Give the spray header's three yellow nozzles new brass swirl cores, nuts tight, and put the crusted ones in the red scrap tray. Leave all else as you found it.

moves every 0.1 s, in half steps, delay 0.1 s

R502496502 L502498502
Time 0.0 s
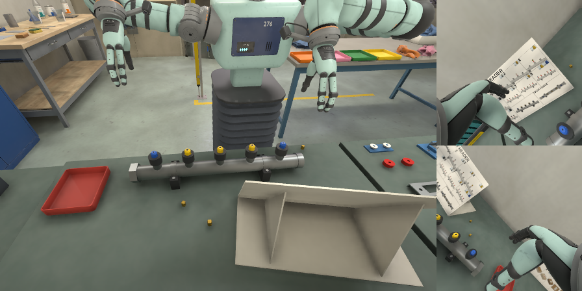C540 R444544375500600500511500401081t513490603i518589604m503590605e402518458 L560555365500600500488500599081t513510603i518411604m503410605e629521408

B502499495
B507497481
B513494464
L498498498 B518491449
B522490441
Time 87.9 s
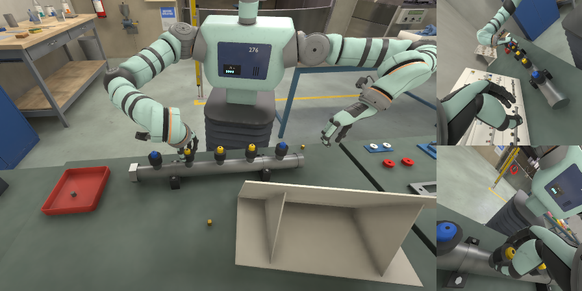C540 R478603364500600500552500585029t514518604i521559605m504559605e425565399 L579583357500600500594500534025t513479605i520442606m506442606e654544414

R499500504500608498500t501529490i498486496m501488496
R499500504500608500500t501526492i497488497m501489496e482594568
R499500504500608500500t502524493i497489497m500490497
R500500502498608498500t503522494i497490498m500491497
R500500502498608498500t503521494e511576565
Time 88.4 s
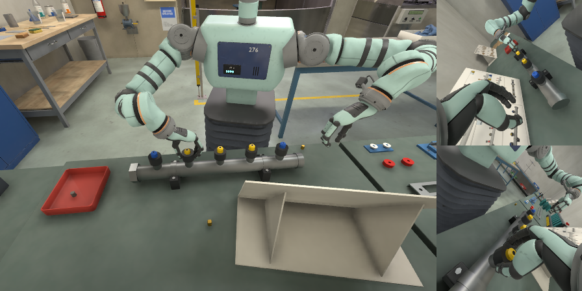C540 R478603364499600500600501501030t512517604i521559605m505560605e420588417 L579583358500600500594500534025t513479605i520442606m506442606e654544414

R498500502500600498500t504526492i498488497m500488496
R498500502500564498500t505533487i498483495m500484494e505530531
Rt506541480i497478492m500479491
R500500502500504500500t507543478i496476491m500478490
Rm499478490
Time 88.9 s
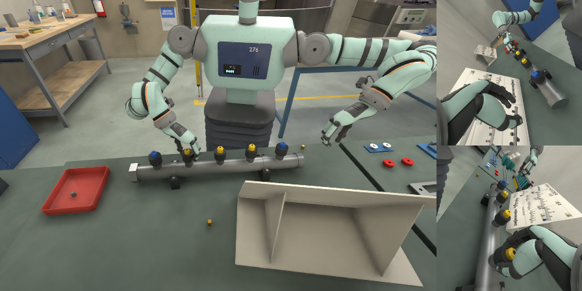C540 R478603364500600500589500454029t512518604i521559605m506560605e422596424 L579583357500600500594500534025t513479605i520442606m506442606e654544414

R500498502i497477492m498478491
Rt504532487i498483495m499484494
R498496502t501512498i500494499m502494499
R500494502500496500500t499499500i499501500m503501500
Rt499498500i499501500m502501500
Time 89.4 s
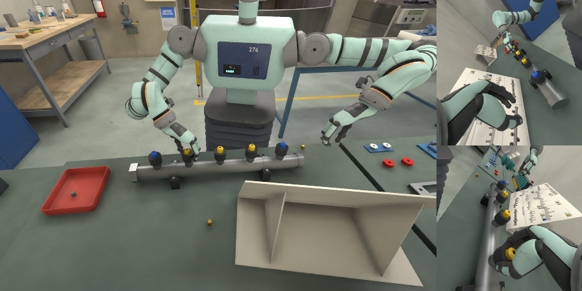C540 R478603364500600500589500455031t513517605i521561606m505561606e422596424 L579583357500600500594500534025t513479605i520442606m506442606e654544414

R499496504498490500500t499499500i499502500m501502500
R497496504498454500500t499499500i500502500m501502500
R498496502500416502500t499494500i500505500m500505500
R500498500502398502500t500492500i500508500m500509500
R500498500502392500500t500495500i500505500m499507500
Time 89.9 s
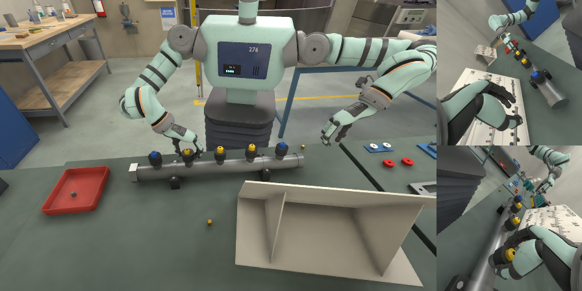C540 R478603364499600500600501507043t512511605i520566606m506567606e419586416 L579583358500600500594500534025t513479605i520442606m506442606e654544414

R498496502500390498500t501498500m499502500e512418431
R500496502500390500500
R500496502500392500500
R500494502498392500500t500501500
R500496502498390500500
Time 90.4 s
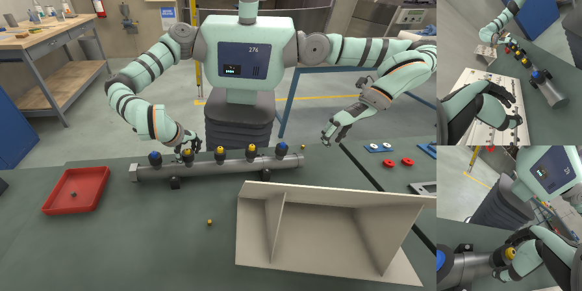C540 R478603364500600500544500590047t513509605i520569606m505569606e425561398 L579583357500600500594500534025t513479605i520442606m506442606e654544414

R498496502500390500500
R499496504500390502500
R499498504498390502500e551430472
R499498504500390500500
R499496504500390500500
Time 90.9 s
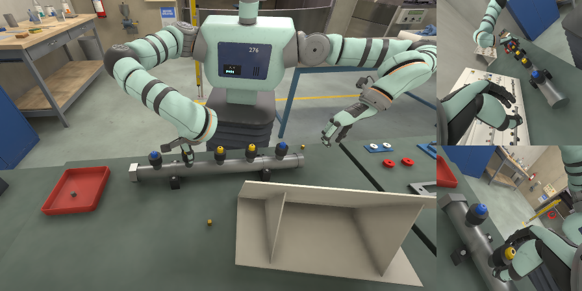C540 R478603364500600500445500584046t513510605i520569606m505569606e439540389 L579583357500600500594500534025t513479605i520442606m506442606e654544414

R500496502500390500500
R500498502500390500500e512458502
R497498504500390500500
R497498504500390500500
R499498504500392500500
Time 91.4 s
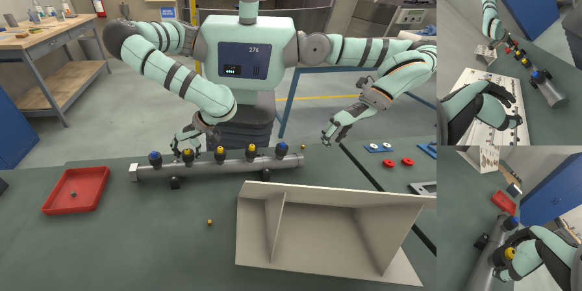C540 R477603364500600501400500493046t512510605i520569606m505569606e440526390 L579583358500600500594500534025t513479605i520442606m506442606e654544414

R500496502498392500500e460474524
R500496502498392500500
R497496504500392500500
R497498504500392500500
R497498504500400498500
